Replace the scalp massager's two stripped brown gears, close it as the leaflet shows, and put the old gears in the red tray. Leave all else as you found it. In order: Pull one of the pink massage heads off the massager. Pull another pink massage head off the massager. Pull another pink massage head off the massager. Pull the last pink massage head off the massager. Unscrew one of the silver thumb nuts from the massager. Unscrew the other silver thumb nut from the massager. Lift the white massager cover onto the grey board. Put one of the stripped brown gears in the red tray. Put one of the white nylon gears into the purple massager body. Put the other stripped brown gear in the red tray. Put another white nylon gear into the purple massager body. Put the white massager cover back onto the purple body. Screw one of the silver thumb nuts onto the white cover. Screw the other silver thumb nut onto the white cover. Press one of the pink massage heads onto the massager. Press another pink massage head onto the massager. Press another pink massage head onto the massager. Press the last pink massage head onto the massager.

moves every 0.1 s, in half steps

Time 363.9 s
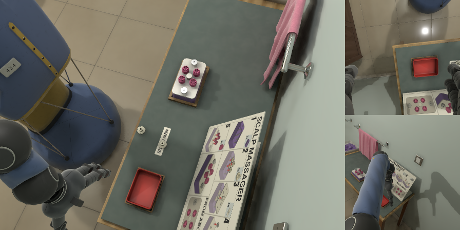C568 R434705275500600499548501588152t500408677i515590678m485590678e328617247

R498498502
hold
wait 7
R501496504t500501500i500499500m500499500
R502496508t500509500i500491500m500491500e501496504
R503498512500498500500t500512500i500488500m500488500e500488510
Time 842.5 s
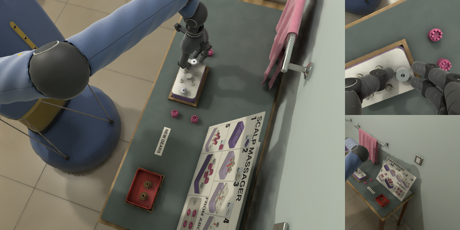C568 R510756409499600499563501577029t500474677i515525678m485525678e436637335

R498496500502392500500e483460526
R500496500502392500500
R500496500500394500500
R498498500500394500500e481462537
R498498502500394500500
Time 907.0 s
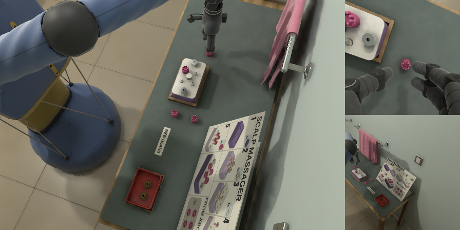C568 R526751427499600499500501600032t500472677i515527678m485527678e438638360

R511536514500488498500e538578496
R504538509e532576489
R501532504
R498522500
R496512499
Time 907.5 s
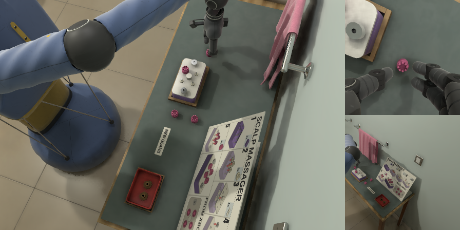C568 R527760428499600499497501600032t500472677i515527678m485527678e445652358

R496508499500500500500
hold
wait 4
R498496498
hold
hold
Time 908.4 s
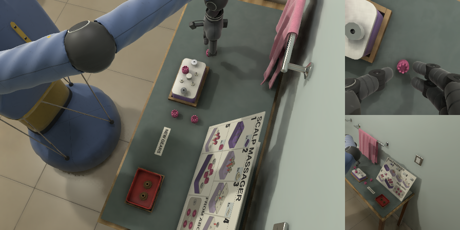C568 R527761428499600499497501600032t500472677i515527678m485527678e445653358

R498502498
R498508498
R497514497
R495518497
R496520499
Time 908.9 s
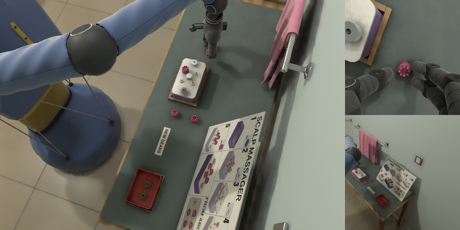C568 R527765428499600499497501600032t500472677i515527678m485527678e446655357

R498520500
R498516500
R498512500
R498508500
R498506500
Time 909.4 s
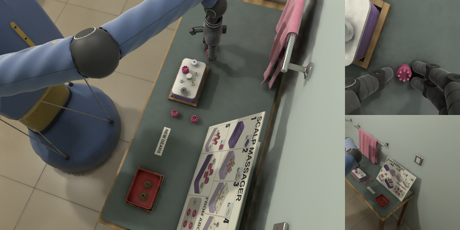C568 R527769428499600499497501600032t500472677i515527678m485527678e447658357

hold
R496500501
R496500501
hold
hold
Rt500505500i500494500m500495500
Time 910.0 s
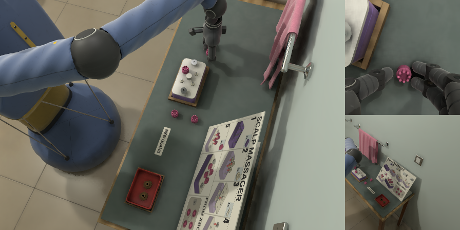C568 R527770428499600499497501600032t500472677i515527678m485527678e447658356

hold
Rt500505500m500495500
Rt500505500i500494499m500495500
Rt500505500i500493499m500495500
Rt500505500m500495500
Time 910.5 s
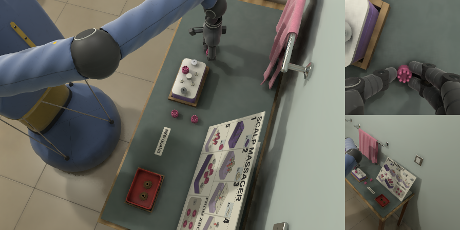C568 R527769428499600499497501600019t500479677i515519678m485520679e447658356

Rt500504499i500497499m500496499
Rt500513494i500491496m500490496
Rt500521490i500484494m500484493
R498498500t500523489i500482493m500483493
Rt500522490i500481493
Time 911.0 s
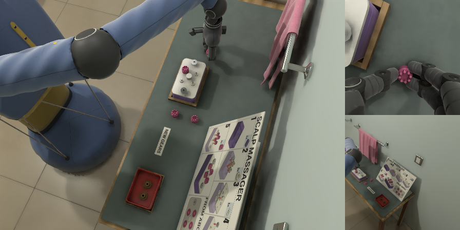C568 R527770428499600499497501600013t500482675i515519678m485517677e447658356

hold
hold
Ri500481492
R498496500
R498494500
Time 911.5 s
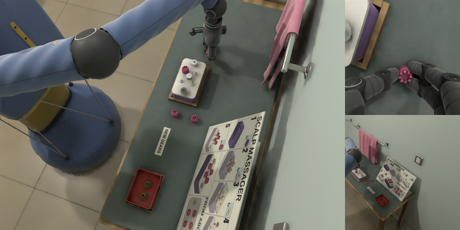C568 R527769428499600499497501600012t500483675i515518678m485516677e447658356

R498492498
R498488498
R498484498
R498476500
R498468498
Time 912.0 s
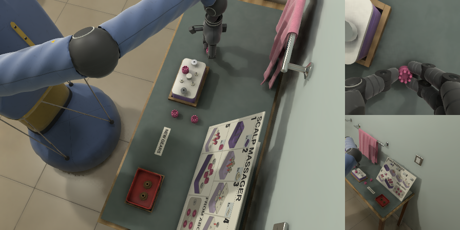C568 R527766428499600499497501600011t500483675i515518678m485516677e446657356

R498456498e488464511
R497448497e481448516
R495442495
R492444490500502500500
R488456474
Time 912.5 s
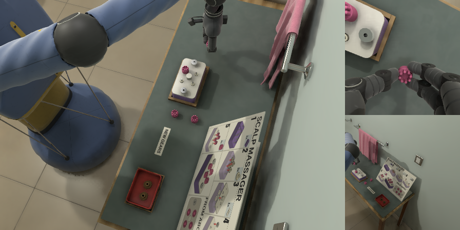C568 R526753426500600499498501600011t500484675i515518677m485516677e442646357

R481470459500502500500
R475482450500502500500
R472490447500502500500e488484437
R470496445500502500500
R470496447500502500500
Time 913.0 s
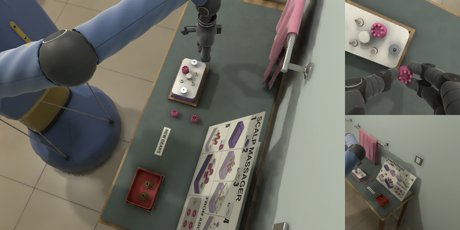C568 R519750413501600499500501600011t500484675i515518677m485516677e439640342

R472496447
R474496446500502500500
R474496448
R476498454e486494454
R480504465
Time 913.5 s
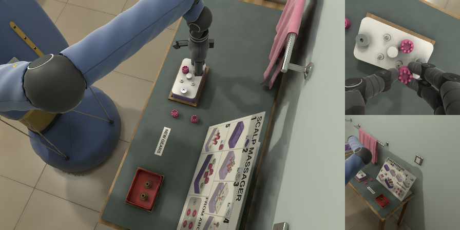C568 R513750399501600499501501600011t500484675i515518677m485516677e434638326

R487510476
R494512489
R497508497
R498504502
Rt500519492i500480492
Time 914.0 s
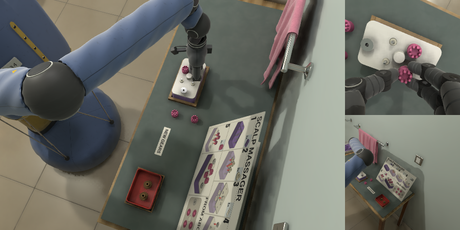C568 R512752397501600499501501600011t500484675i515518677m485516677e434639323

R500498502
hold
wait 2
R498498502
R499498504
hold
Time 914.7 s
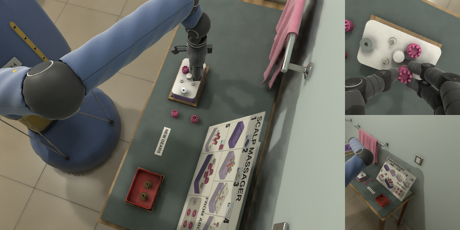C568 R512752397501600499501501600011t500483675i515518677m485516677e434639323

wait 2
Rt500515493i500485494m500489496
Rt500512495i500487495m500492497
Rt500510496i500488496m500493498
Rt500509496i500490496m500494498
Rt500508497m500495498
Ri500491497m500496499
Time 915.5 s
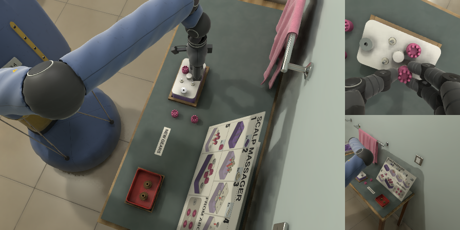C568 R512752397501600499501501600012t500482676i515518678m485516677e434639323

Rt500507498
Rm500497499
Rt500507498
Ri500492497
Rt500507497m500497499
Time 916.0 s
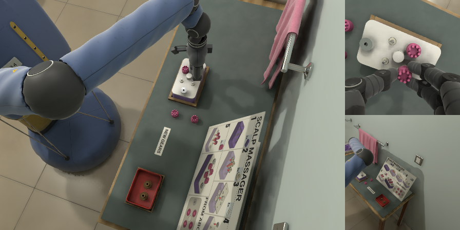C568 R512752397501600499501501600013t500482676i515518678m485516677e434639323

R498500500
hold
R498500502t500506498
R498500502
R498502502
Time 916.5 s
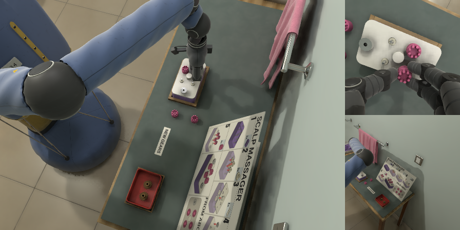C568 R512753397501600499501501600013t500482676i515518678m485516677e434640323

R498502500
R498502500
R500502500
R500502502
hold
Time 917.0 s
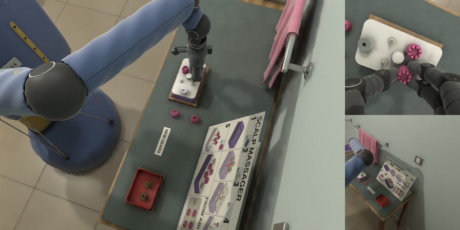C568 R512754397501600499501501600013t500481676i515518677m485517677e435640323

R498502500
R498504500
hold
R498504500
R498498500
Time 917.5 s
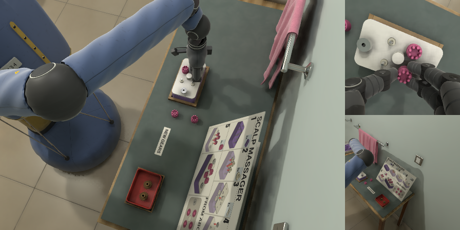C568 R512755397501600499501501600013t500481676i515517677m485517677e435641323

hold
hold
hold
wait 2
R500496502t500509496i500491497m500495499
Rt500517492i500486494m500490496
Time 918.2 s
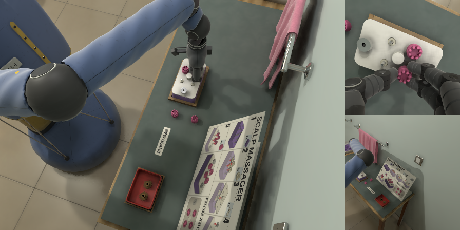C568 R512755397501600499501501600013t500481676i515517677m485517677e435641323

Rt500522490i500482493m500486495
Ri500482492m500485494
hold
Ri500481492
hold
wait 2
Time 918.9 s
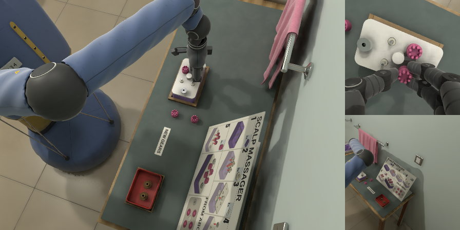C568 R512755397500600499501501600011t500483675i515517677m485516677e435641323

R500498502
R500500502
R498502502
hold
R500504502
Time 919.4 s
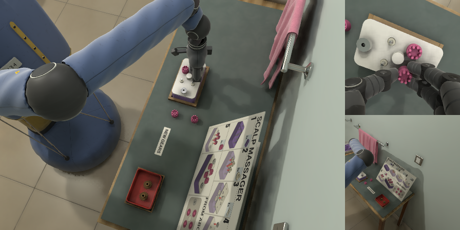C568 R512755397501600499501501600011t500483675i515517677m485516677e435641323

R500504502
R500504502
R498504502
R498506500
hold
